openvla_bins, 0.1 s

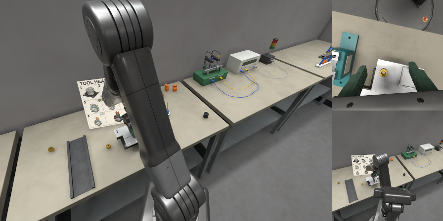R -129 103 750, 18 83 53, -70 49 -53, 72. Base. Camera 736, 0 -73 -68

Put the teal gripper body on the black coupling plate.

131 128 127 126 140 136 168 128 128 128
